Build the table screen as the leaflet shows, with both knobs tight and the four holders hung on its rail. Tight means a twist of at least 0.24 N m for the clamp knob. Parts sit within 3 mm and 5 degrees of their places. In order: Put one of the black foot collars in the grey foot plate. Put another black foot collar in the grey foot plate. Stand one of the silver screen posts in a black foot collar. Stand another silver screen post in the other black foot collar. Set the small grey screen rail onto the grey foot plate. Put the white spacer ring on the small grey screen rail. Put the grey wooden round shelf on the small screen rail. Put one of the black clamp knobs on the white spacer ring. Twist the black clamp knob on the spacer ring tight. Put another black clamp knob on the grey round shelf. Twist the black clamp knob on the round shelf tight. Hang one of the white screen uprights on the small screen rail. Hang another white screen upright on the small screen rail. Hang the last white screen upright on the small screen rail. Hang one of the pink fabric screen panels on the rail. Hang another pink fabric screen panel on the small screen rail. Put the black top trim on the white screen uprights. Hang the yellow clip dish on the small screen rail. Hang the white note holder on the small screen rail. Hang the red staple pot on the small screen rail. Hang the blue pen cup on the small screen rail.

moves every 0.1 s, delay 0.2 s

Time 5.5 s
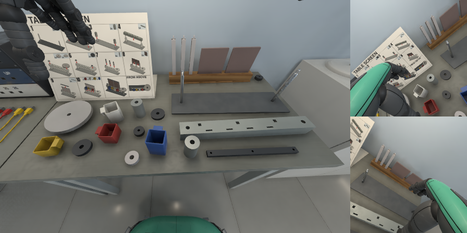C550 R547502303500600500501500600096t515488623i521606624m504606625r487607622l472604602e610509261 L457517297500600500499500400096t515512623i521394624m504394625r487393622l472396602e389518263 E501529

hold
E510498
E536492
E569484
E596478
E605476
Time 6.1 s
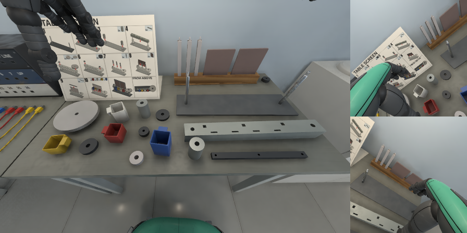C550 R550502301500600500504500600096t515488623i521606624m504606625r487607622l472604602e611509257 L460517299500600500496500400096t515512623i521394624m504394625r487393622l472396602e390518267 E503529

E592479
E561486
hold
hold
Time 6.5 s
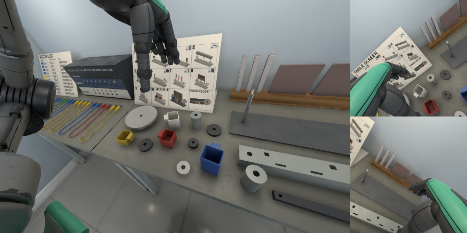C542 R576512277500600500541500591096t515488623i521606624m504606625r487607622l472604602e616518213 L492526309500600500459500409096t515512623i521394624m504394625r487393622l472396602e415527306 E528523

hold
hold
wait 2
E498501
E483502
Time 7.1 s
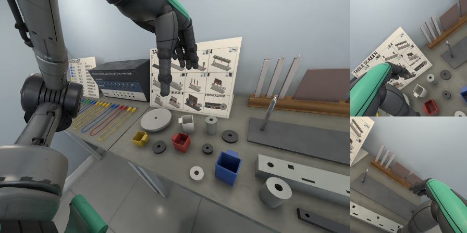C540 R578507268500600500550500587096t515488623i521606624m504606625r487607622l472604602e611514200 L497522308500600500450500414096t515512623i521394624m504394625r487393622l472396602e421523312 E532522

E456503
E421505
E389507
E365509
E355510
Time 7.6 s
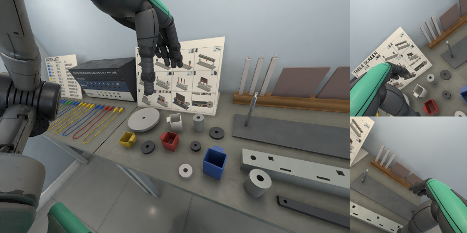C542 R576507273500600500543500590096t515488623i521606624m504606625r487607622l472604602e615514208 L493522306500600500457500410096t515512623i521394624m504394625r487393622l472396602e416523304 E527522

E358510
E375508
E404506
E441504
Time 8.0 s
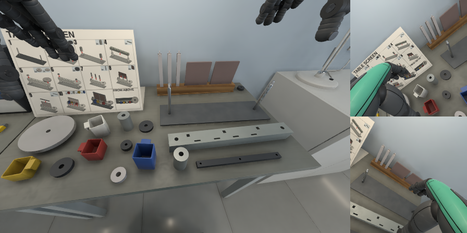C545 R542506305500600500494500600096t515488623i521606624m504606625r487607622l472604602e607512268 L453520294500600500506500400096t515512623i521394624m504394625r487393622l472396602e387521255 E492525

hold
hold
hold
hold
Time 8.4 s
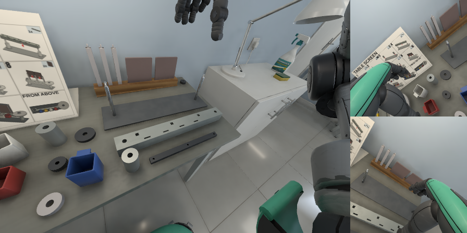C545 R511506315500600500457500590096t515488623i521606624m504606625r487607622l472604602e586513305 L432521272500600500543500410096t515512623i521394624m504394625r487393622l472396602e385522211 E473526

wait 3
Li499500500m500507500r500502500
Li497500500m500533494r500520501l501508504
Li495500500m501555473r501552487l503537506
Lm502550457r502561457l507561486
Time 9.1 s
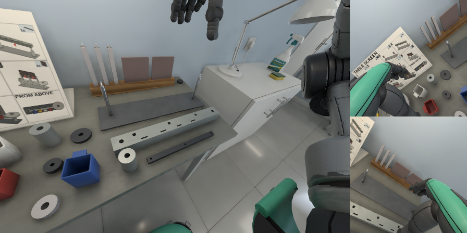C545 R509506315500600500455500589096t515488623i521606624m504606625r487607622l472604602e584513306 L431521270500600500545500411096t515512623i520394624m504399625r488395622l472396602e386522208 E472526

Li497500500m502526462r502540448l506552460
Lm501507479r502512463l504525456
Lm500502493r501501488l500503475
Lm500500495r500500498l500500492
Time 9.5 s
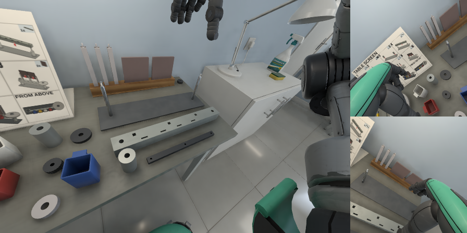C545 R509506315500600500455500589096t515488623i521606624m504606625r487607622l472604602e584513306 L431521270500600500545500411071t515512623i516395624m506456581r490460575l479461578e386522208 E472526

Lm500500496r500500498l501500498 E502500
Lr500500496l500500496 E517501
Lr500500498l500499497 E545503
Lr500500499l500500498 E580505
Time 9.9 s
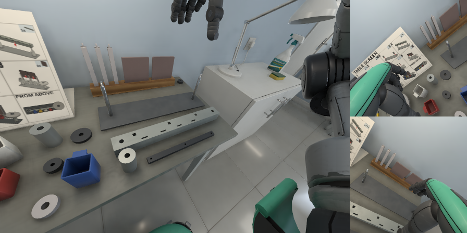C545 R509506315500600500455500589096t515488623i521606624m504606625r487607622l472604602e584513306 L431521270500600500545500410072t515512623i515395624m506456575r490460568l479462563e386522208 E472526

Ll500500499 E612508
E635509
E645510
E639510
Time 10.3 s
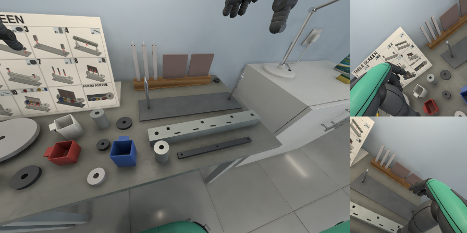C548 R528508310500600500479500598096t515488623i521606624m504606625r487607622l472604602e598514283 L441522286500600500521500402072t515512623i515395624m506456574r490460567l479461560e382523237 E487527

E619508
E587506
hold
hold
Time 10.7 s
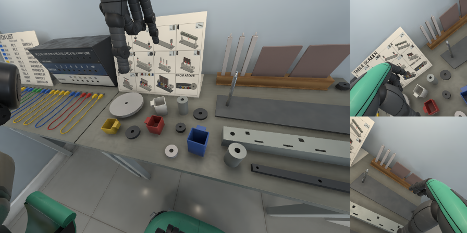C549 R570505284500600500532500595096t515488623i521606624m504606625r487607622l472604602e616511225 L483519308500600500468500405072t515512623i515395624m506456574r490460567l478461559e407520297 E523530

hold
hold
hold
hold
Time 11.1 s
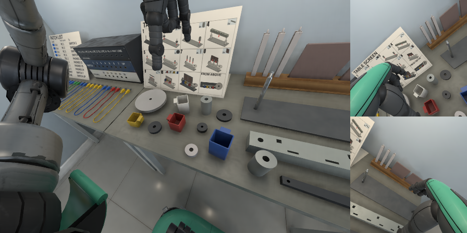C548 R577502272500600500548500588096t515488623i521606624m504606625r487607622l472604602e613509206 L496517310500600500452500412072t515512623i515395624m506456574r490460567l478461559e419518312 E530530

hold
L495501501499502499500t500496501i500509501
L489504503498504498500t500490501i500514501e477504490
L482507505497507497500t500489501i500510501e462507482
R499499499 L477509507496509496500t500488500i500506500e456511476
L475512508495511495500t500494501i500508501r500500499
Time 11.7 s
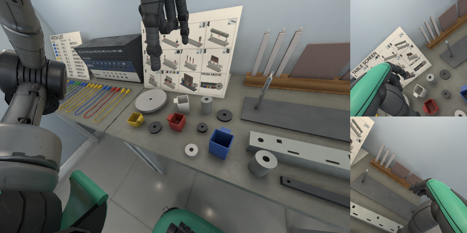C548 R578503272500600500548500588096t515488623i521606624m504606625r487607622l472604602e613509205 L494518310501600499450499414062t515507624i515404625m506456574r490460567l478461559e415519310 E530530

L474514508495512494500t500482501i501522500m500500497r500500497l501499498
L475516507495512494500t500496500i500503500m501500500r500500499l501500500
L476517507495512495500t500502499i500493499m500500501r500500501
L479519506495512495500
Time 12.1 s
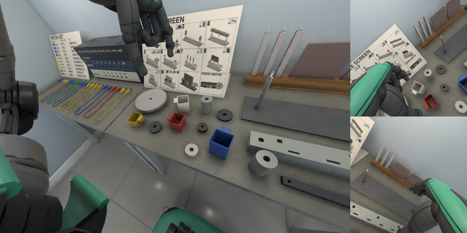C548 R578502272500600500548500588096t515488623i521606624m504606625r487607622l472604602e613509205 L485522313507599492437498422042t515494625i515418626m506456573r490460565l479461559e397524299 E530530

L480520505495512494500
L482521505495511494500
L483521505495511494500
L485522504496511495500
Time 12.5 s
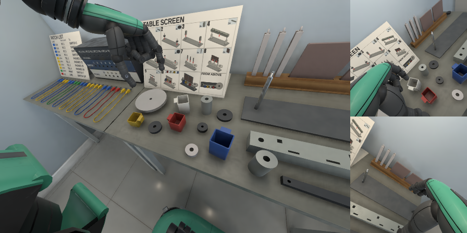C548 R578502272500600500548500588096t515488623i521606624m504606625r487607622l472604602e613509205 L476530315512598483425498434046t515495624i515411625m506456574r490460566l479461559e383523280 E530530

L486524504496510496500
L488527503496509497500
L489529502495508498500
L489531501496508498500
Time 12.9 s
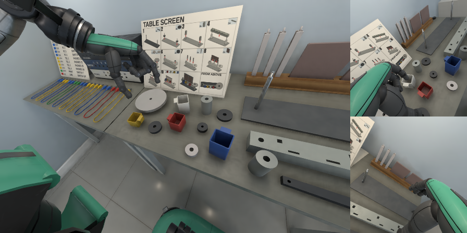C548 R578502272500600500548500588096t515488623i521606624m504606625r487607622l472604602e613509205 L470539317516595475415500447047t515496624i515411625m506456574r490460566l479461559e378521269 E530530

L490533501496507498500
L492532500496507498500
L494529500497506498500
L496522500498505499500
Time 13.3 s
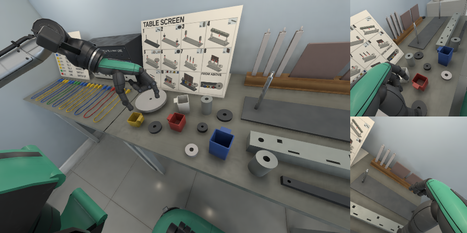C548 R577502272500600500548500588096t515488623i521606624m504606625r487607622l472604602e613509205 L466552317516593467410500456047t515496624i515411625m506456574r490460566l479461559e377521266 E530530

L498516500499503500500
L499508500
hold
L500500500500500500500
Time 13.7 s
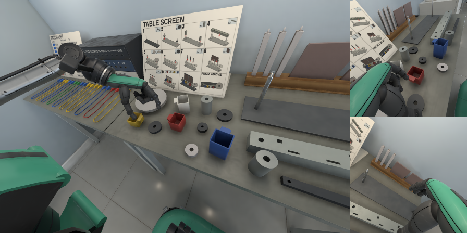C548 R577502272500600500548500588096t515488623i521606624m504606625r487607622l472604602e613509205 L464561317515591463407500463047t515496624i515411625m506456574r490460566l479461559e377521267 E530530

hold
Lt500499500i500502500
L500502500t500498500
L500504500
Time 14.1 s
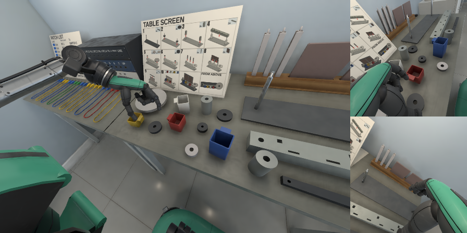C548 R577502272500600500548500588096t515488623i521606624m504606625r487607622l472604602e613509205 L464563317515591462407500463047t515496624i515411625m506456574r490460566l479461559e377521267 E530530

L500505500
L500505500
L500505500
L500505500
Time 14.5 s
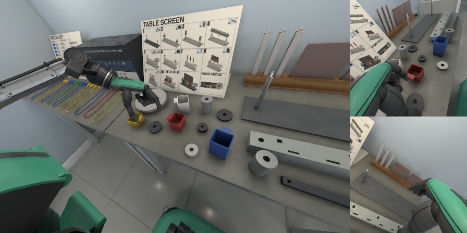C548 R577502272500600500548500588096t515488623i521606624m504606625r487607622l472604602e613509205 L464564317515591462407500463044t515494624i515413625m506456574r490460566l479461559e377521267 E530530

L500505500
L500506499
L500506499
L500506500
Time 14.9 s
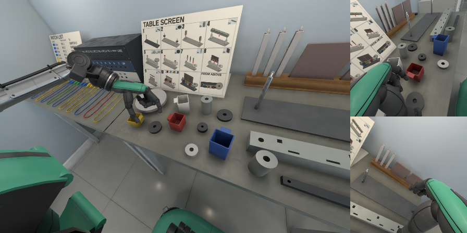C548 R577502272500600500548500588096t515488623i521606624m504606625r487607622l472604602e613509205 L464566318515591462407500463044t515494624i515413625m506456574r490460566l479461559e377521267 E530530

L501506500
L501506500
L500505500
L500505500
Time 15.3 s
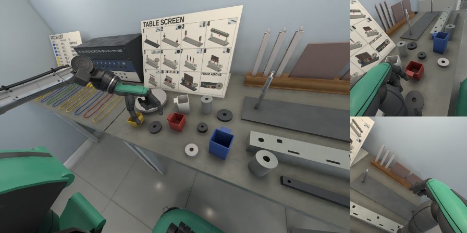C548 R577502272500600500548500588096t515488623i521606624m504606625r487607622l472604602e613509205 L464569318515591462407500463044t515494624i515413625m506456574r490460566l479461559e377521267 E530530

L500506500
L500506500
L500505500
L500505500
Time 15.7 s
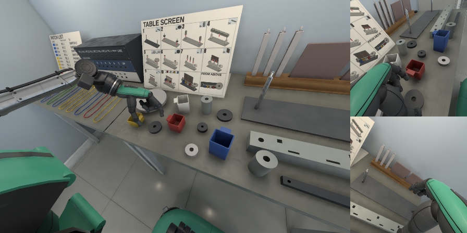C548 R577502272500600500548500588096t515488623i521606624m504606625r487607622l472604602e613509205 L464572318515591462407500463044t515494624i515413625m506456574r490460566l479461559e377521268 E530530

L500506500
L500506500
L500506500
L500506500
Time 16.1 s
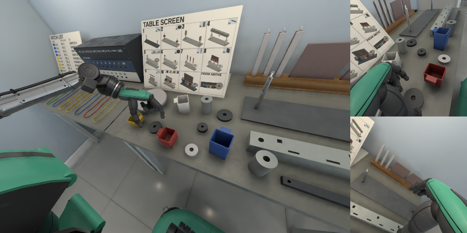C548 R577502272500600500548500588096t515488623i521606624m504606625r487607622l472604602e613509205 L464574318515591462407500463044t515494624i515413625m506456574r490460566l479461559e377521268 E530530

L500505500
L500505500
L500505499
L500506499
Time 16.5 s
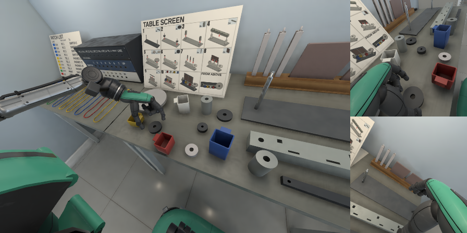C548 R577502272500600500548500588096t515488623i521606624m504606625r487607622l472604602e613509205 L464577318515591462407500463044t515494624i515413625m506456574r490460566l479461559e378521269 E530530

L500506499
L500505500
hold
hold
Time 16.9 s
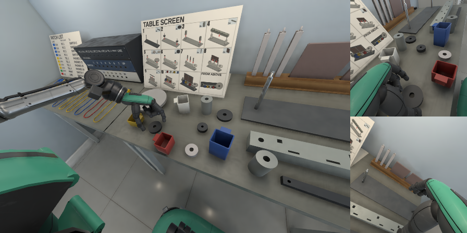C548 R577502272500600500548500588096t515488623i521606624m504606625r487607622l472604602e613509205 L464579318515591462407500463044t515494624i515413625m506456574r490460566l479461559e378521269 E530530

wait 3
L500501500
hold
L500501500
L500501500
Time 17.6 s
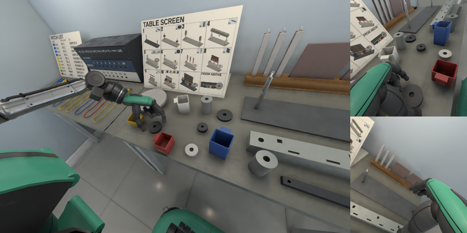C548 R577502272500600500548500588096t515488623i521606624m504606625r487607622l472604602e613509205 L464580318515591462407500463044t515494624i515413625m506456574r490460566l479461559e378521269 E530530

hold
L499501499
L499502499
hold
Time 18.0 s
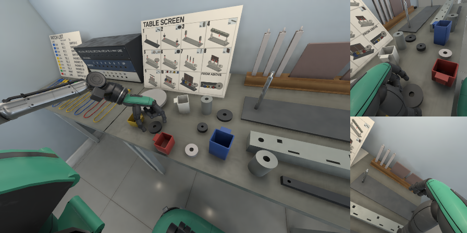C548 R577502272500600500548500588096t515488623i521606624m504606625r487607622l472604602e613509205 L464581318515591462407500463044t515494624i515413625m506456574r490460566l479461559e378521269 E530530

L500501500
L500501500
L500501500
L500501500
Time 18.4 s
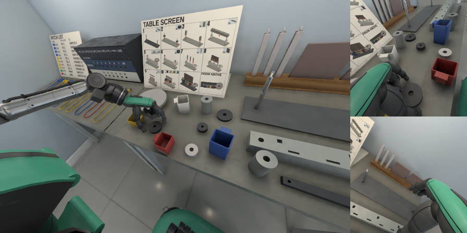C548 R577502272500600500548500588096t515488623i521606624m504606625r487607622l472604602e613509205 L464581317515591462407500463044t515494624i515413625m506456574r490460566l479461559e378521269 E530530

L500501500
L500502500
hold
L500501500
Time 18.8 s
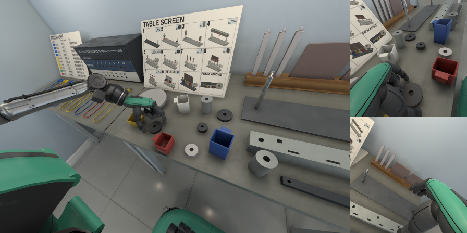C548 R577502272500600500548500588096t515488623i521606624m504606625r487607622l472604602e613509205 L464582318515591462407500463044t515494624i515413625m506456574r490460566l479461559e378521269 E530530

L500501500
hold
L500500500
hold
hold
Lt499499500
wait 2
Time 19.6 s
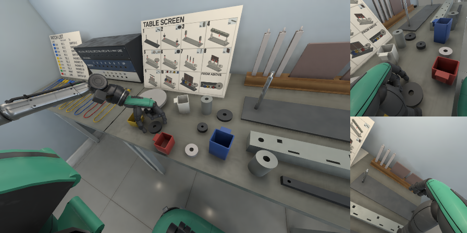C548 R577502272500600500548500588096t515488623i521606624m504606625r487607622l472604602e613509205 L464582318515591462407500463044t515494624i515413625m506456574r490460566l479461559e378522270 E530530

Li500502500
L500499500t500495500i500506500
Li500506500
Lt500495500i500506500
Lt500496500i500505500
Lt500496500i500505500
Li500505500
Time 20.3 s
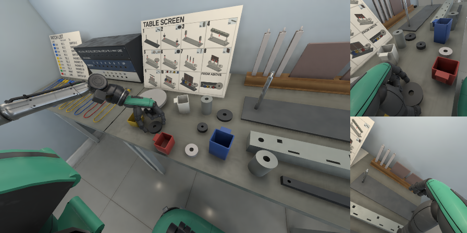C548 R578502272500600500548500588096t515488623i521606624m504606625r487607622l472604602e613509205 L464582318515591462407500463037t515490624i515418625m506456574r490460566l479461559e378521269 E530530

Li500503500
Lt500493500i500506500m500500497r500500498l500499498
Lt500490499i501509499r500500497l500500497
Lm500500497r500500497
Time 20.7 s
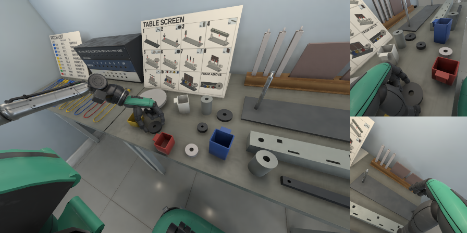C548 R577502272500600500548500588096t515488623i521606624m504606625r487607622l472604602e613509205 L464582318515591462407500463033t515488624i515422625m506456574r490460566l479461559e378521269 E530530

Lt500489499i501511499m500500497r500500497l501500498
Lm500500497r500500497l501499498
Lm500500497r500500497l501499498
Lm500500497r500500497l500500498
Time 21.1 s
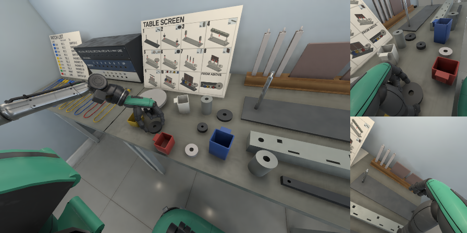C548 R577502272500600500548500588096t515488623i521606624m504606625r487607622l472604602e613509205 L464582318515591462407500463032t515487624i515423625m506456570r490460563l479461556e378521269 E530530

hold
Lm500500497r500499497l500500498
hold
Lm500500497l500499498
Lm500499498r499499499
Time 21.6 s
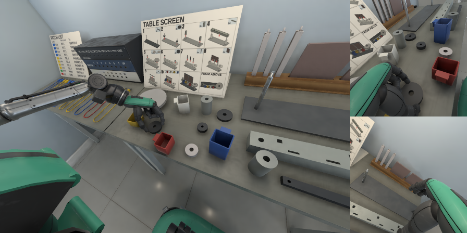C548 R577502272500600500548500588096t515488623i521606624m504606625r487607622l472604602e613509205 L464582318515591462407500463032t515487624i515423626m506456566r491460559l479460554e378521269 E530530

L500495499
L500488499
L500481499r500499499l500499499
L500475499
